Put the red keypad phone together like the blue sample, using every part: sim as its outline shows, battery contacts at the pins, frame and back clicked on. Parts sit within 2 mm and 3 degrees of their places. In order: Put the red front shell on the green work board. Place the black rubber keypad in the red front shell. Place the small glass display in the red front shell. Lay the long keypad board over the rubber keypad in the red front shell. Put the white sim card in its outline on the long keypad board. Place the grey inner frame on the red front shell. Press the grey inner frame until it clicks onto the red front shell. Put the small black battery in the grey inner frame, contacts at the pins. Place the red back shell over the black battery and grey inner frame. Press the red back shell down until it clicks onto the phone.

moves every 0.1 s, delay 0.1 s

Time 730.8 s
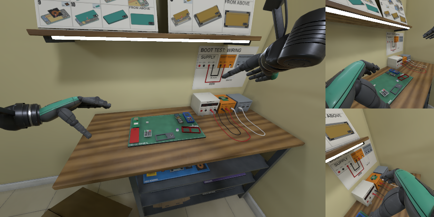C532 R566525354473560575592492539096t515488623i521606624m504606625r487607622l472604602e617505250 L444559329573567513477542412096t515512623i521394624m504394625r487393622l472396602e408599244 E494522

hold
E504509
E512530
E521551
E524557
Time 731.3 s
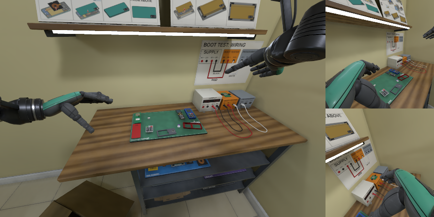C537 R570523352476560576593492535096t515488623i521606624m504606625r487607622l472604602e617504246 L448558331574567510473542413096t515512623i521394624m504394625r487393622l472396602e408598248 E496527

E518543
hold
hold
hold
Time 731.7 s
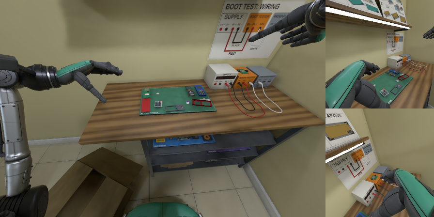C546 R578521349481560577595492529096t515488623i521606624m504606625r487607622l472604602e618501240 L454555335574567505468542415096t515512623i521394624m504394625r487393622l472396602e409595255 E500536

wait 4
Li499500500m500507500r500502500
Li497500500m500533494r500520501l501508504
Li495500500m501555473r501552487l503537506
Li495500500m502551457r502562458l507561486
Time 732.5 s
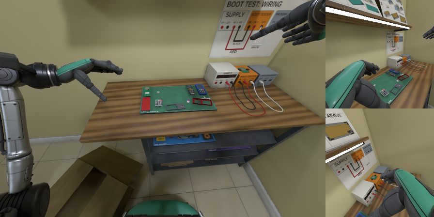C546 R578521349481560577595492529096t515488623i521606624m504606625r487607622l472604602e618501240 L454555335574567505468542415092t515512623i519394624m504416623r487406623l472401605e409595255 E500536

Lm502528461r502542447l506554460
Lm501509478r502514461l505527456
Lm500503492r501502487l501504474
Lm500500494r500500498l500500491
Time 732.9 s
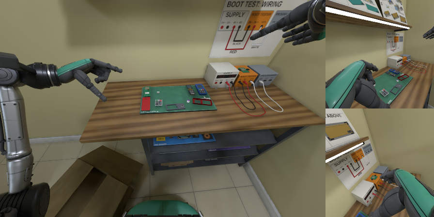C546 R578521349481560577595492529096t515488623i521606624m504606625r487607622l472604602e618501240 L454555335574567505468542415071t515512623i515395624m506457579r490460570l479462567e409595255 E500536

Lr500500498
Lr500500498l500500498
Rm500499500 Lr500500498l500500498
Ri498500500m500485500r500492501l500499501 Lr500500498
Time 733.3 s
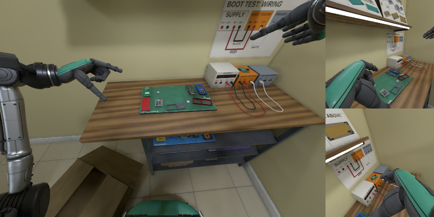C546 R578521349481560577595492529096t515488623i521606624m504606625r487607622l472604602e618501240 L454555335574567505468542415072t515512623i515395624m506456574r490460568l479462562e409595255 E500536

Ri496500500m500453485r500462496l502480507 Ll500500498
Ri495500500m501445465r502437471l505448498
Rm502458453r502447450l507438471 Ll500499499
Ri498500500m502482464r502474451l505459452
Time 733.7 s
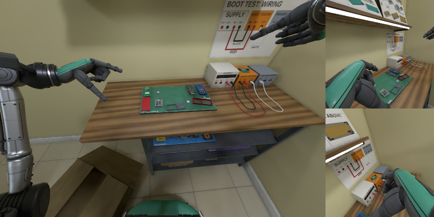C546 R578521349481560577595492529073t515488623i516605624m505549592r489545594l477552600e618501240 L454555335574567505468542415072t515512623i515395624m506456574r490460566l478461560e409595255 E500536

Rr501495473l502486462
Rl500500482
hold
Rr500500498l501500498
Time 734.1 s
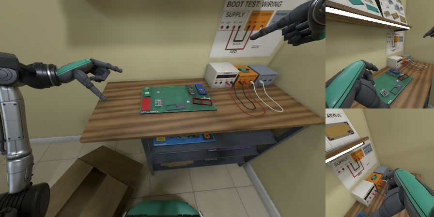C546 R578521349481560577595492529071t515488623i516605624m506543575r490540567l478539560e618501240 L454555335574567505468542415072t515512623i515395624m506456574r490460566l478461560e409595255 E500536

Rl501501499
R498503498500496497500 L500501499501501502500
R495506496501492494500 L501502497502503503500
R493510494501488491500 L502503495504505505500
R491512492501486490500 L502504495505505506500
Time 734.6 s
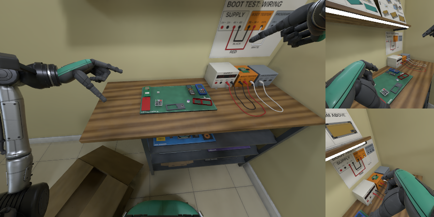C546 R576523347479561576592487536071t515488623i516605624m506543575r490540566l479539560e621506238 L454556335572569504464543417072t515512623i515395624m506456574r490460566l478461560e409595255 E500536

R491513492502485489500 L501504495505505506500
R490513492502484488500 L501504495505506506500
R490514493501484488500 L502505494505506507500
R490513493501484489500 L502505494505506507500
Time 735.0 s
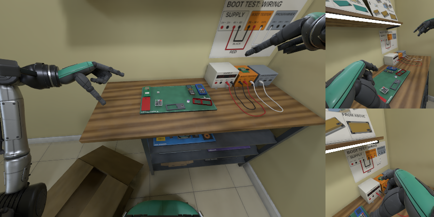C546 R572528344473564572579472555071t515488623i515605624m506543575r490540566l479539560e626521236 L455558333566575504454545424072t515512623i515395624m506456574r490460566l478461560e407594255 E500536

R490513493502484489500 L502505495504506506500
R490514492502484489500 L502504495504506506500
R490514493501484488500 L501505495505505506500
R491514493501485488500 L501505495505505506500
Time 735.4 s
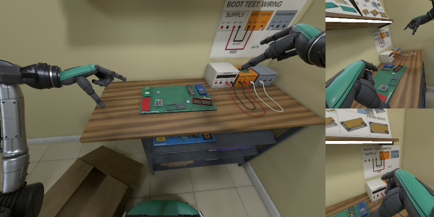C546 R568534341467567566559459570071t515488623i515605624m506543575r490540566l479539560e626549237 L455560330559581504443545431072t515512623i515395624m506456574r490460566l478461560e406593255 E500536

R491513492502485488500 L501505494505506506500
R491513492502484489500 L501504494505506507500
R491513492501484489500 L502505495504506507500
R490513493501484488500 L502505495504506506500
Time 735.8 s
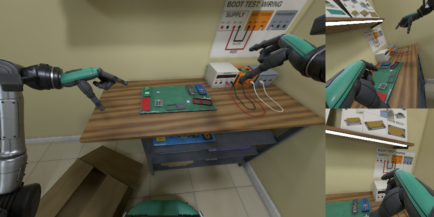C546 R564540338465572560534450579071t515488623i515605624m506543575r490540566l479539560e623562233 L456563328552586506434544439072t515512623i515395624m506456574r490460566l478461560e405592255 E500536

R490513493502484488500 L502505495505506506500
R490513493502484489500 L501505494505505506500
R490513492501485489500 L502505494505505507500
R490513492501485488500 L502505494505506507500
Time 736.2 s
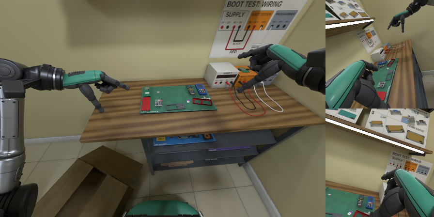C546 R560545334464576554506444583071t515488623i515606624m506543575r490540566l479539560e622565229 L456565326544589508426541447072t515512623i515395624m506456574r490460566l478461560e403591254 E500536

R490513493501484488500 L502505495505506506500
R491513493501484489500 L501505495504506506500
R491513493501484489500 L501505495504506506500
R490513493502484489500 L502505495505506506500
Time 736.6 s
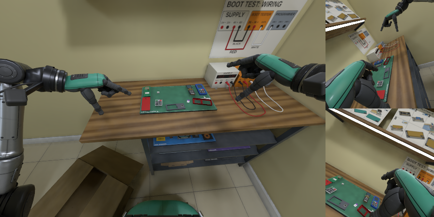C546 R556551331466581547478444580071t515488623i515606624m506543575r490540566l479539560e622564227 L457568324536593510418537457072t515512623i515395624m506456574r490460566l478461560e402591254 E500536

R490513493502484488500 L502506495505506506500
R490513493501484488500 L502506495505505507500
R490514493501484488500 L501505495505505507500
R490514493501484489500 L501506495504506506500
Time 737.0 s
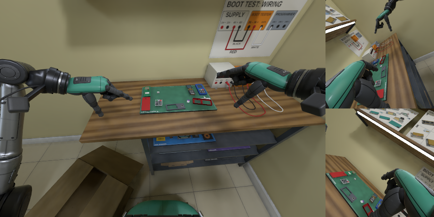C546 R552557328470586542451449571071t515488623i515606624m506543575r490540566l479539560e624560227 L457570322528595515411532466072t515512623i515395624m506456574r490460566l478461560e401590254 E500536

R490514492501484489500 L502506495504506506500
R490513493501485488500 L502506495505506506500
R489513493501485488500 L501506495505505506500
R489513493502484489500 L501506495505505506500
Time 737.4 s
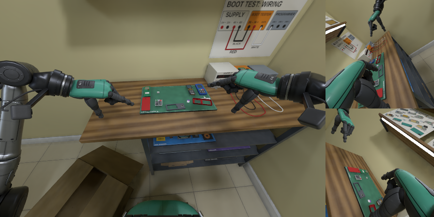C546 R547564324477590537427459554071t515488623i515606624m506543575r490540566l479539560e625554230 L457573320520596520406525477072t515512623i515395624m506456574r490460566l478461560e400589253 E500536

R490513493502484489500 L501506495504506507500
R490514493501484489500 L502506495504506507500
R490514493501484488500 L502506496505506506500
R490514493501484488500 L501507496505506506500
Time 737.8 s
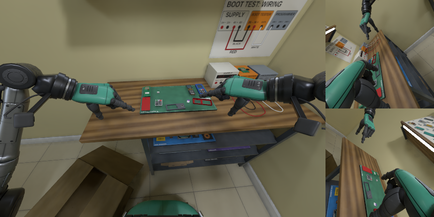C546 R544569322483592535412470537071t515488623i515606624m506543575r490540566l479539560e627542235 L458576318514596524403517485072t515512623i515395624m506456574r490460566l478461560e398588252 E500536

R491514493501485489500e499450514 L501507496505506506500
R491515493502485489500e494456516 L501507496505505506500
R491516493501484489500e492464519 L501507497505505506500
R492514494501485489500e490469520 L501506497504505506500
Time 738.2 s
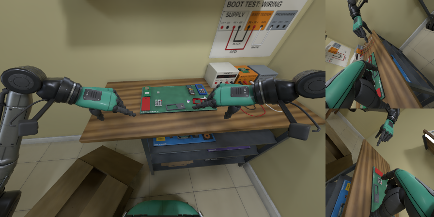C546 R540576319491594534402485516071t515488623i515606624m506543575r490540566l479539560e625523242 L458579317507595530401510494072t515512623i515395624m506456574r490460566l478461560e397588251 E500536

R494512496501487491500 L501505498503505505500
R496509498501491493500 L501504499503504504500
R499505498500495497500
R500502499
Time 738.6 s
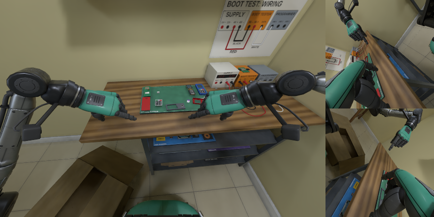C546 R538580317497594534400498499071t515488623i515606624m506543575r490540566l479539560e622516247 L458581317503594534400503501072t515512623i515395624m506456574r490460566l478461560e396587251 E500536

hold
hold
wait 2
B501499500
B506494502
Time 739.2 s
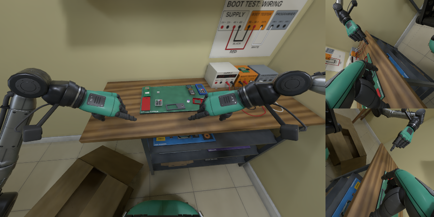C546 R538581317497594534400497498071t515488623i515606624m506543575r490540566l479539560e623516247 L458581317503594534400503500072t515512623i515395624m506456574r490460566l478461560e396587251 E500536

L500500500 B514487506
R502501502500500500500 B522479509
B529472511
B534467514
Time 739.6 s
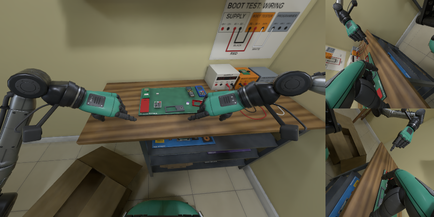C546 R538581317497594534400498499071t515488623i515606624m506543575r490540566l479539560e625516250 L458581317503594535400503500072t515512623i515395624m506456574r490460566l478461560e398587252 E500536

B538464516
B540462516
B540462515
B538465515
